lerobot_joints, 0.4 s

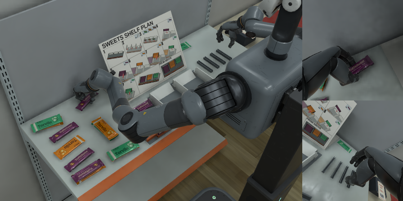R joints -20 68 -1 130 40 -56 38, 469 -373 154, 0 0 -100, 100 0 0, 42, tips 17 17 124, 26 76 125, 6 76 125, -13 40 67. L joints 36 39 -49 68 21 -52 63, 694 295 17, 0 0 -100, -94 -33 0, 29, tips 17 -23 123, 25 -68 124, 6 -69 124, -13 -40 62. Torso joints 798. Base. Camera -307 838 1194, 50 -47 -73, -66 -75 3
{"right_j1.pos": -20.3, "right_j2.pos": 68.4, "right_j3.pos": -0.5, "right_j4.pos": 129.6, "right_j5.pos": 39.9, "right_j6.pos": -56.3, "right_j7.pos": 38.1, "right_grip.pos": 44, "right_thumb_x.pos": 16.7, "right_thumb_y.pos": 17.2, "right_thumb_z.pos": 123.7, "right_index_x.pos": 26.2, "right_index_y.pos": 76.1, "right_index_z.pos": 125.0, "right_middle_x.pos": 5.6, "right_middle_y.pos": 75.6, "right_middle_z.pos": 124.6, "right_ring_x.pos": -13.1, "right_ring_y.pos": 39.9, "right_ring_z.pos": 66.8, "left_j1.pos": 35.9, "left_j2.pos": 38.8, "left_j3.pos": -48.7, "left_j4.pos": 68.4, "left_j5.pos": 21.0, "left_j6.pos": -52.4, "left_j7.pos": 63.3, "left_grip.pos": 30, "left_thumb_x.pos": 16.7, "left_thumb_y.pos": -22.7, "left_thumb_z.pos": 123.1, "left_index_x.pos": 25.5, "left_index_y.pos": -68.2, "left_index_z.pos": 124.4, "left_middle_x.pos": 5.6, "left_middle_y.pos": -68.5, "left_middle_z.pos": 124.2, "left_ring_x.pos": -13.2, "left_ring_y.pos": -40.2, "left_ring_z.pos": 62.0, "t1.pos": 798.0, "forward.pos": 0.0, "left.pos": 0.0, "turn_left.pos": 0.0}

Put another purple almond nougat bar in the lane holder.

{"right_j1.pos": -20.4, "right_j2.pos": 68.4, "right_j3.pos": -0.4, "right_j4.pos": 129.7, "right_j5.pos": 39.9, "right_j6.pos": -56.2, "right_j7.pos": 38.1, "right_grip.pos": 44, "right_thumb_x.pos": 16.8, "right_thumb_y.pos": 17.2, "right_thumb_z.pos": 123.7, "right_index_x.pos": 26.7, "right_index_y.pos": 76.1, "right_index_z.pos": 125.0, "right_middle_x.pos": 5.6, "right_middle_y.pos": 75.3, "right_middle_z.pos": 124.5, "right_ring_x.pos": -13.3, "right_ring_y.pos": 39.9, "right_ring_z.pos": 66.2, "left_j1.pos": 35.1, "left_j2.pos": 43.6, "left_j3.pos": -45.3, "left_j4.pos": 78.8, "left_j5.pos": 23.4, "left_j6.pos": -59.2, "left_j7.pos": 62.0, "left_grip.pos": 15, "left_thumb_x.pos": 18.2, "left_thumb_y.pos": -37.2, "left_thumb_z.pos": 119.9, "left_index_x.pos": 24.5, "left_index_y.pos": -60.2, "left_index_z.pos": 122.3, "left_middle_x.pos": 5.6, "left_middle_y.pos": -62.2, "left_middle_z.pos": 122.2, "left_ring_x.pos": -13.2, "left_ring_y.pos": -41.2, "left_ring_z.pos": 57.6, "t1.pos": 798.1, "forward.pos": -0.1, "left.pos": 0.0, "turn_left.pos": 0.0}
